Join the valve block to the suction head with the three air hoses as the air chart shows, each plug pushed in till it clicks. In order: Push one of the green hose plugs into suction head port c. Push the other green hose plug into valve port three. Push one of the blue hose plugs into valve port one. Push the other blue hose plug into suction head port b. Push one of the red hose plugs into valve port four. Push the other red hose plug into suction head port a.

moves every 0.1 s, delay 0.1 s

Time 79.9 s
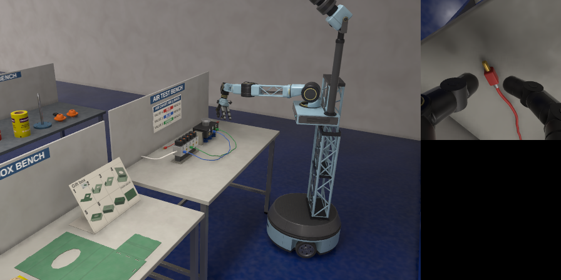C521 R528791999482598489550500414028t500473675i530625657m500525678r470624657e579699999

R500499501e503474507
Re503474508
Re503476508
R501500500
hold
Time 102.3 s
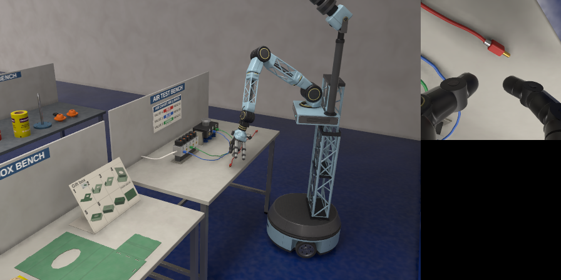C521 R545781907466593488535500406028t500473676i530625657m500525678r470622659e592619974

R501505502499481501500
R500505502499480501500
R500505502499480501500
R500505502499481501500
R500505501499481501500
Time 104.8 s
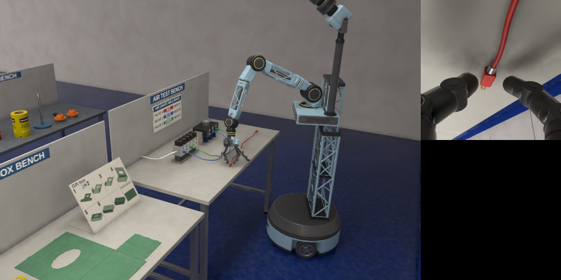C521 R542798908500590456600500500028t500473676i530625657m500525678r470622659e584633971

R500507500
hold
hold
R501501500500501500500t500503500m500496500r500503498
Rt500504500m500495500
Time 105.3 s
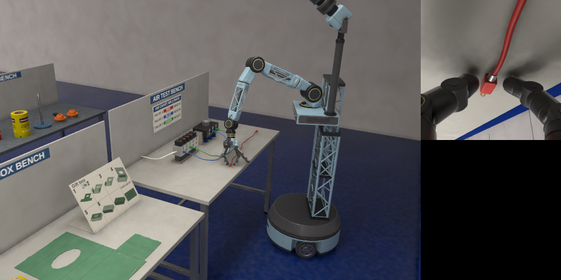C521 R542801907500590456600500501028t500474676i530625657m500525678r470622659e583635971

R501501501500501500500m500495500
Rt500505500m500495500
Rm500495500
R500501500t500504500m500495500
Rt500505500m500495500
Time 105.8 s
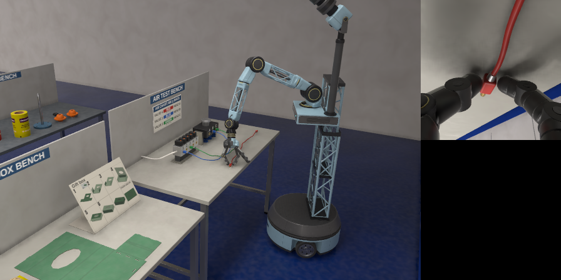C521 R542801907499590456600501499016t500478676i530625657m500517678r470624657e583635972

Rt500501500m500498499
R501501500t500511496i500496503m500482492r500497503
R501500500t500522490i500493506m500465481r500493506
R501495500t500531484i500492506m500456472r500493506
R500488500500501499500t500528486i500492506m500461476r500492506
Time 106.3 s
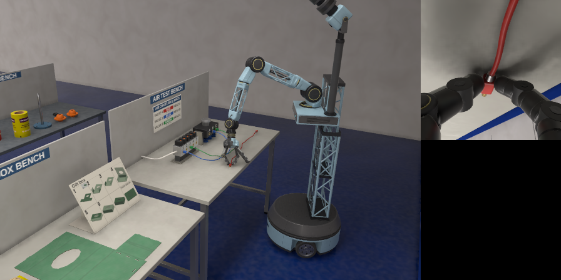C521 R542801907499590456600500499010t500480676i530621660m500514677r470622659e583635972

R498479502500505500500t500523489i500492506m500467482r500492506
R497475503500510500500t500517493i500492505m500474488r500492506
R495475505500512500500t500515494i500492505m500477490r500492505
R494479505500512500500t500518492i500492505m500473486r500492505
R495487503t500521491i500492505m500468483r500492505
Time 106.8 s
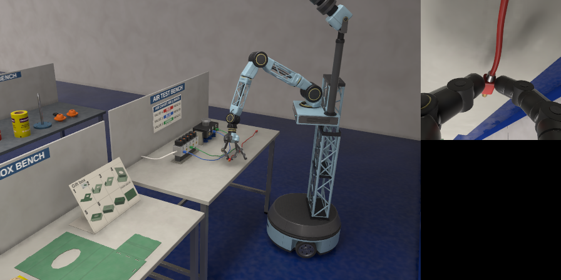C521 R541790909493590456599500485010t500481675i530608669m500514678r470608669e587626973

R498495501500503500500t500524489i500492505m500464480r500492505
Ri500491504m500465480r500492504
Rt500518492i500491504m500472486r500494503
Rt500513495i500493503m500479491r500495502
R499499501500501500500r500496502
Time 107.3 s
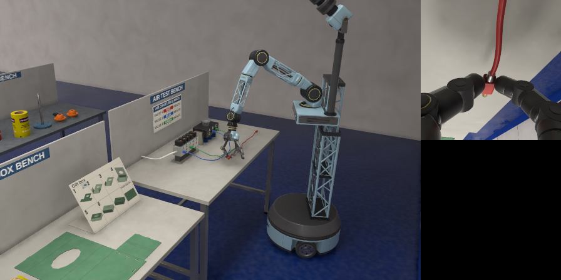C521 R540788909491590457598500480010t500481675i530595676m500514678r470598675e589623973

R494494505500507500500i500499501r500497501
R489488509500513500500
R486486511500517500500t500515494i500501499m500476489
R484488512500519500500t500518492i500501499m500472486
R483491512500520500500t500521490m500468482
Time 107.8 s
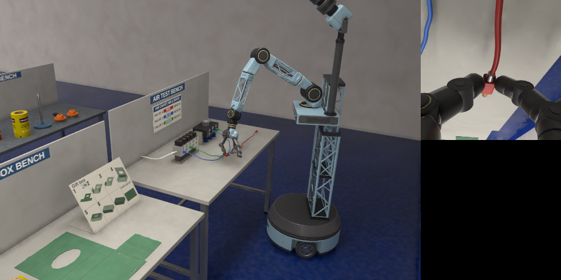C521 R535783913483590459592500462010t500481675i530593677m500514678r470594677e591620975

R484493512500520500500t500524488m500464479
R485493512500519500500t500527487m500460476
R485494512500519500500t500529485m500457473
R484495511500519500500
R484497511500519500500e498502509
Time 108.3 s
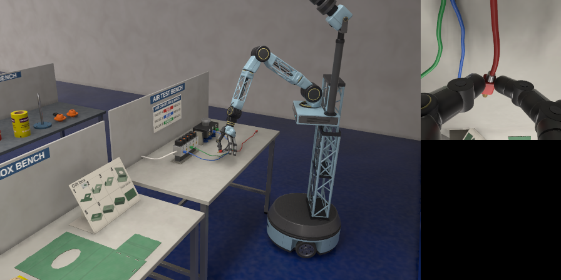C521 R526780920470590468573500431009t500481675i530594676m500514677r470594677e592618979

R484497511501520500500e498502508
R485497510500520500500e497503505
R485497511500519500500
R484498510500519501500
R484499510501519501500
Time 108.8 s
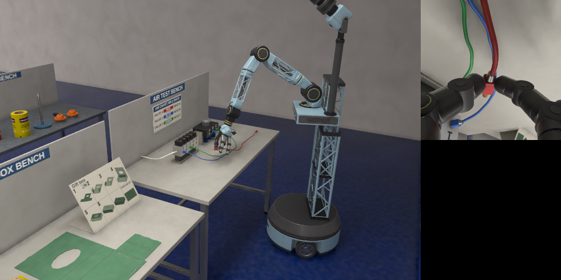C521 R518778926461590480544499410009t500482675i530594676m500514677r470594677e591618982

R484500511501519500500
R483499510500520500500
R483500510500520500500
R482500511500519500500
R481501511500519500500
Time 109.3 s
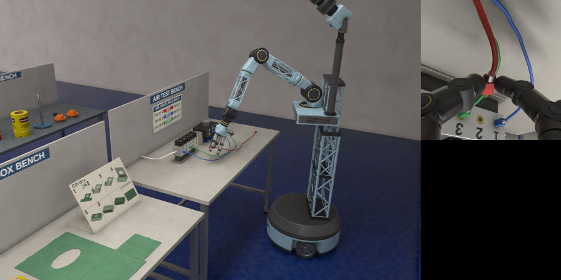C521 R509779932457590495510500400009t500482675i530594676m500514677r470594677e590621979

R481502511500519501500
R480503511501519501500
R478503512501519500500
R477505513500518500500
R479507513500511500500e490518504
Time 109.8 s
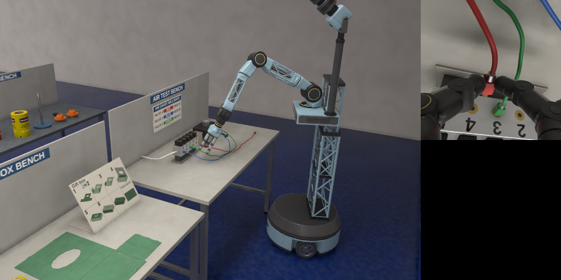C521 R498780938458590511475500403009t500482675i530594676m500514677r470594677e586627977

R483506510e492514507
R490503506t500527487m500459475e496507504
Rt500522490i500497502m500466481r500497501e499502500
Rt500517493i500494503m500473487r500494502
R500499500t500513495i500496502m500479490r500496501
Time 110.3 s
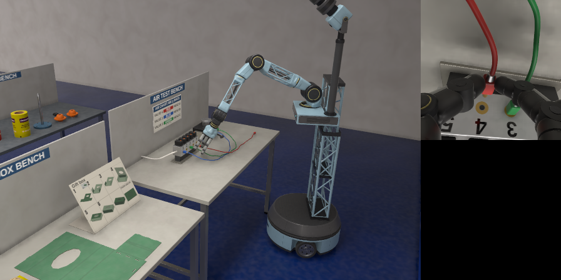C521 R492782942459590513469500405009t500481675i530593677m500514677r470593677e583633979

Ri500500499r500501500
Ri500503499r500503499
R500500500
R495500502i500503499r500502499
R487499505500501500500
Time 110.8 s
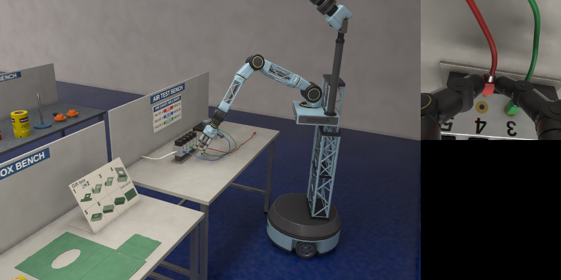C521 R492782942459590513469500405010t500481675i530593677m500514678r470592677e583633978

R482499508
R482499509500501501500
R485499508
R490500505
R493500503
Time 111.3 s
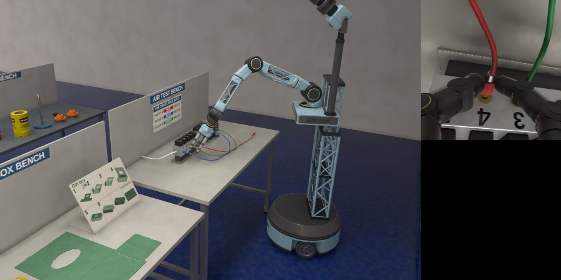C521 R484782946458590514468500405010t500481675i530594677m500514678r470594677e581637981

R494500503
R495499502
Rt500515494m500476489r500501500
Rt500518492i500501500m500472486
Rt500521491m500468483
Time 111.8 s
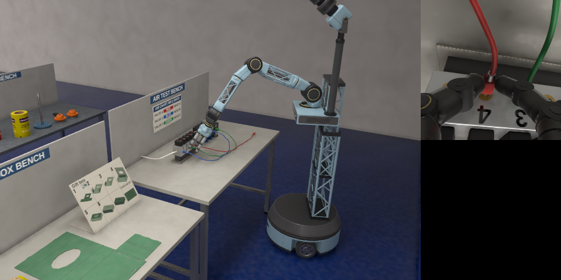C521 R482782946458590514468500405010t500481675i530595676m500514677r470595676e580639982

Rt500524489m500464480
Rt500527487m500460476
R497500503t500529485m500456472
R493501505
R491502506
R491502505
R491501506
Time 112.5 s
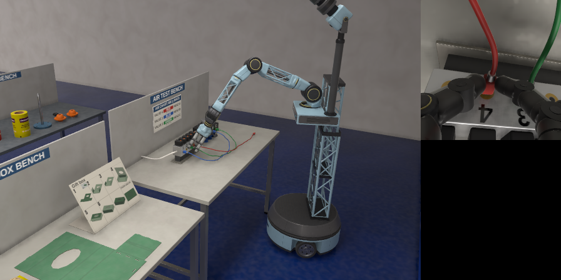C521 R481782947458590514468500405009t500482675i530595677m500514677r470595677e580640983

R489501506
R489502507
hold
hold
R498500502
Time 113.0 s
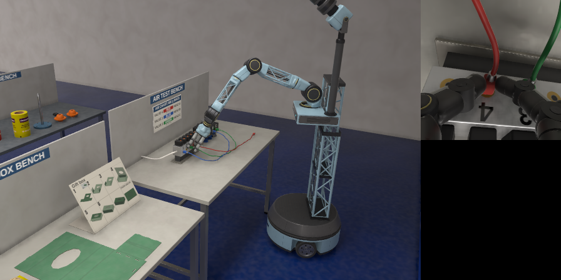C521 R479782948459590514468500405009t500483674i530595677m500515677r470595677e579641983

R502499500e501497502
R503499500e500498503
Re500499502
hold
hold
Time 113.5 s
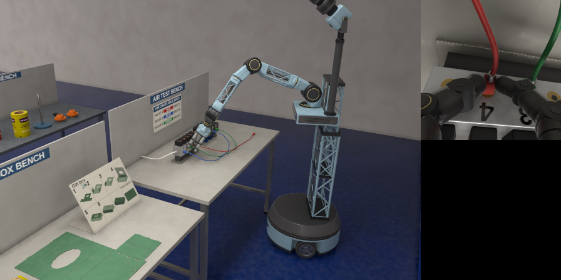C521 R479782948458590514468500405009t500482674i530595677m500514677r470595677e579640984

R501499500500499500500t500515494m500475489
R500499500t500501500m500499500
R500499501t500499500m500501500
hold
R500500501t500500499
Rt500499499m500500499
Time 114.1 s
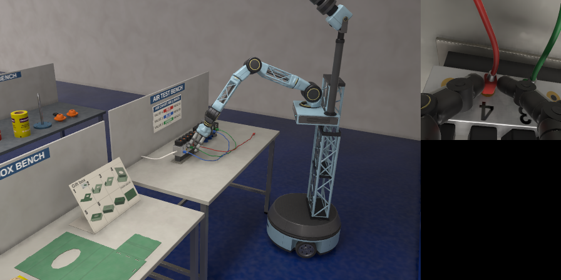C521 R480782948458590514469500405014t500480675i530595677m500517678r470595677e579640984

Rt500495499i500502499m500504499r500502499
Rt500491500i500515491m500508499r500516492
Rt500493501i500520488m500508500r500520488
Rt500496502i500520488m500504501r500520487
R503497499t500500501i500514490r500515489
R505493497500501499500i500510492r500511492
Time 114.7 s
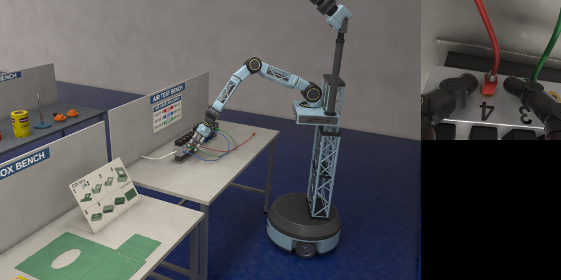C521 R479782948458590514469500405029t500473675i530614666m500525678r470613666e579640984

R508488496t500501500r500506495
R511485496i500503497r500503497
R520485500500502500500i500505496
R530487506500504500500
R540490515500508500500i500505496r500504496
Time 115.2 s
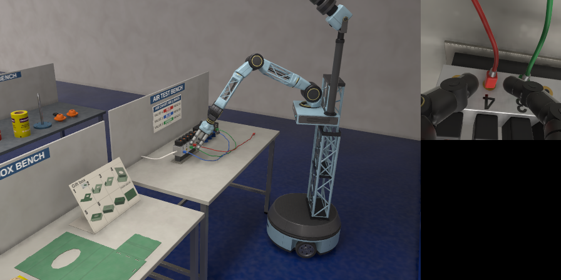C521 R487776947459590514467500406028t500473676i530620662m500525678r470622660e583633984

R546493524500511499500i500505496
R547496530500513499500i500503497e518472500
R546499533500514499500e516476502
R545500535500515499500i500502498e515479502
R545500536500516499500
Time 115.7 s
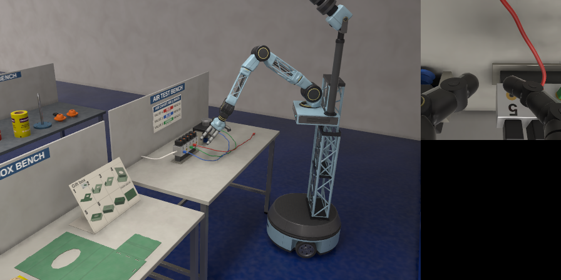C521 R510773961462590522448499415028t500473676i530622659m500525678r470622660e592617982

R544501537500516498500
R542502539501516498500
R541502541501517499500
R541502540500517499500e508489509
R540502541500517499500
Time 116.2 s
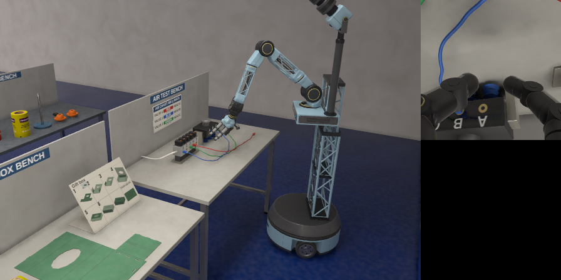C521 R533773980470590532426499433028t500473676i530623659m500525678r470622660e600608982

R539504543500518498500
R538504542500517499500
R538503541500517499500
R538504543500517499500
R537505544500517499500e503497517
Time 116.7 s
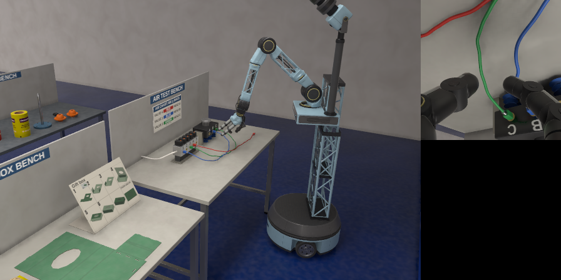C521 R554775999482591538409499459028t500473676i530623659m500525678r470622660e603603987

R536505543500517499500e502498519
R536505544500517499500e502499519
R536506544500516499500e501500518
R536507545500516499500e499502519
R535508545500515499500e498503521
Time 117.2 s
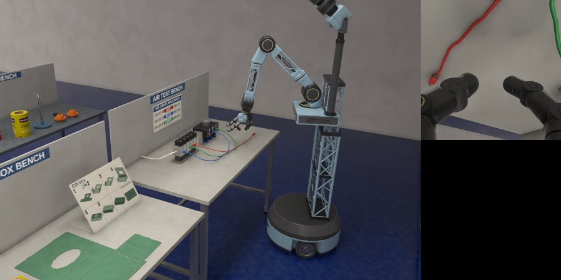C521 R574778999495591541401500488028t500473676i530623659m500525678r470622660e605602996

R534509545500515500500e497505522
R534511545500514500500e496507523
R533512544500513500500e495509524
R531515540500511500500
R526517535500509499500
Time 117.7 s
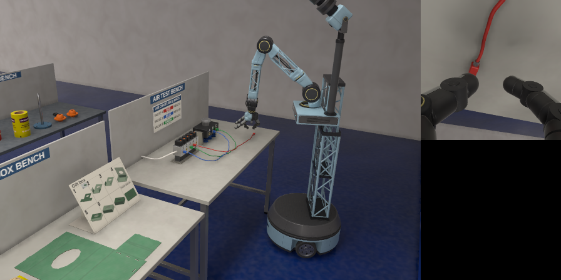C521 R592783999505591541401500514028t500473676i530623659m500525678r470622660e603605999

R518518524500506499500
R510516514
R504510506
hold
hold
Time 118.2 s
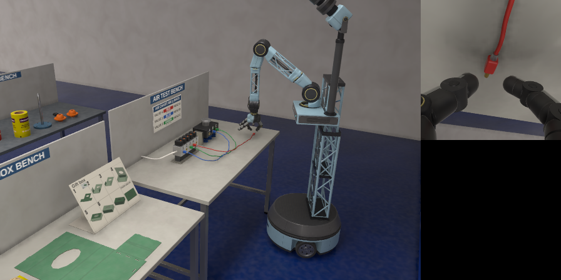C521 R599791999509591540402501521028t500473676i530623659m500525678r470622660e599612999

hold
R499507503
R499515506500499501500
R499520505500498501500
R499520503
R500516501500499500500
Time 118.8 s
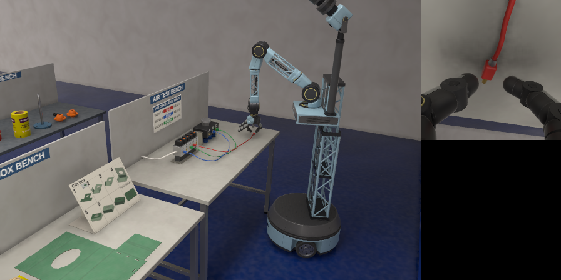C521 R598796999508591540402500519028t500473676i530623659m500525678r470622660e596617999

R500512500
hold
R500502500
hold
Rt500499501
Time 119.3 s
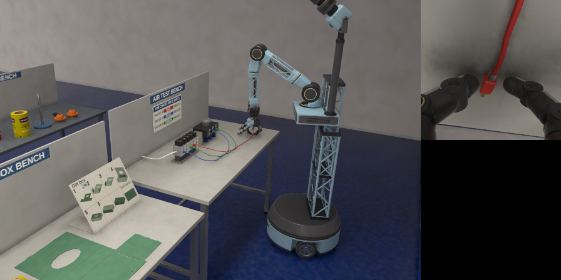C521 R599801999508591540402500518028t500474675i530623659m500525678r470622660e594622999

Rt500500501i500502498m500498500r500503497
Rt500504501m500494500
R500501500500501500500
Rt500505500m500494500
Rt500505500m500494500
Rt500506500m500494500
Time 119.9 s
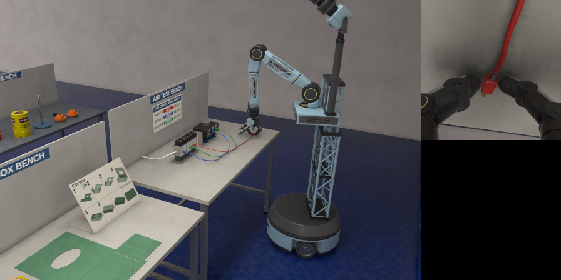C521 R599801999509591540402501519019t500477676i530622659m500518678r470621660e594622999

Rt500506500m500494500
Rt500506498i500502498m500492497r500503497
R498502501t500517493i500499500m500474487r500500499
Rt500528486i500496503m500460475r500497503
R498500500t500531484i500493505m500456472r500494505
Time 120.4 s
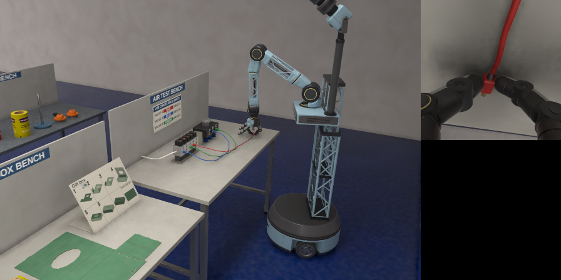C521 R599801999509591540402501519011t500480676i530619662m500514678r470619662e594622999

R498494500i500494504m500456472r500494505
R499487500500499501500t500528486i500496503m500459475r500493505
R499479498500494501500t500523490i500498502m500466481r500492505
R498476497500489500500t500517493i500498501m500473487r500492505
R495476495501486500500t500515494m500476489r500492505
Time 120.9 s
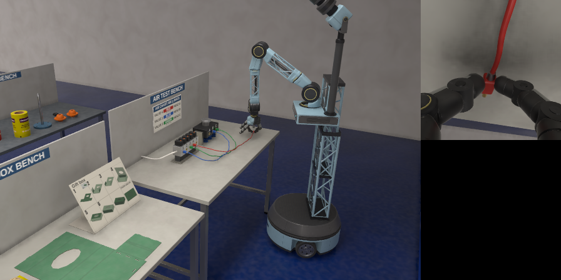C521 R598794999505591540401500513010t500481675i530607671m500514677r470608670e597617999

R494479494501487500500t500518492i500498501m500472486r500493504
R496488496500492500500t500522490i500497501m500467482r500496502
R499496499t500525489m500463479
Rt500524489i500497502m500464480r500498501e499500497
Rt500518492i500493503m500472485r500496502
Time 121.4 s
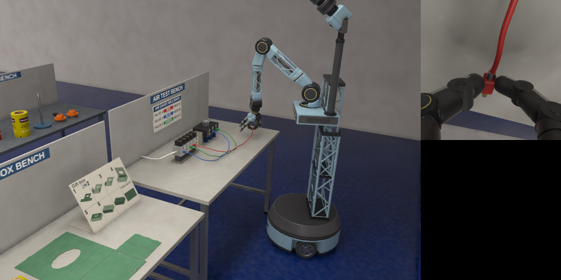C521 R596788999499591541400500498010t500481675i530602673m500514678r470601674e603609999

Rt500513495i500494503m500478490
Ri500497501
R499499499500499500500i500498501r500499500
R493493493500496500500
R487487486500493500500
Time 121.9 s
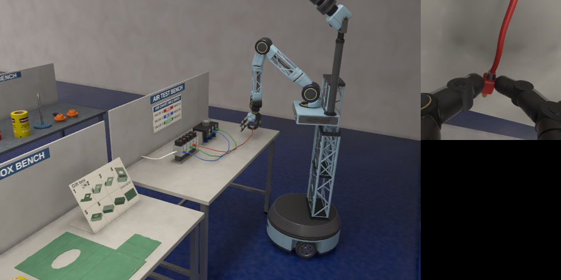C521 R596787999499591541400500498010t500480676i530597676m500514678r470597676e602609999

R479483476500488500500t500514494i500499500r500498500
R474484469500484500500
R471486465500482500500e506488470
R471489464500482500500t500517493m500474487
R471490464500481500500t500521491m500469484
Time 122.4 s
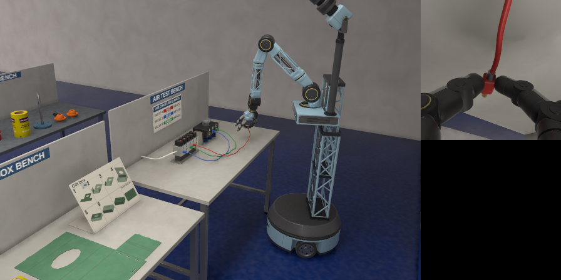C521 R583779999489591540404500472010t500480675i530595676m500514678r470594676e606602999

R471492465499481500500t500523489m500465481
R471494467499481500500t500526487m500462477
R471495468500481500500t500529486m500458474
R471496468500480500500t500530485m500456472e500499487
R470497468499480500500e500500489
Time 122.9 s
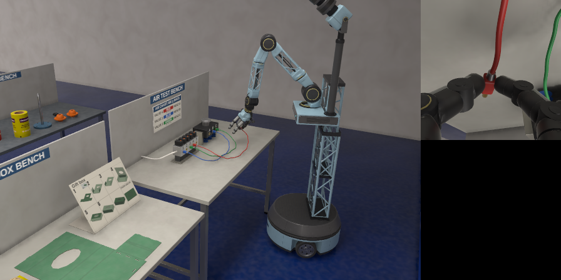C521 R567776999476591533419501441009t500481675i530595676m500514678r470594676e607599997

R469498470499481500500e498501492
R467499471499481501500e497503494
R465500471500481501500e495505495
R462501472500481500500e493507496
R458504475499481500500e490510498
